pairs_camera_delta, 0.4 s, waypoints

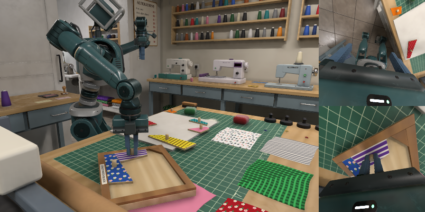R -91 150 733, 1 96 27, 100 -2 5, 13. L -109 -304 1378, 1 97 24, 18 23 -96, 110. Base. Camera 1201, -1 -97 -24

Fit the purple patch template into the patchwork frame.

R: grip=+15 | L: position x=+0 y=+0 z=+0 | base forward=+0 left=+0 turn_left=+0.0
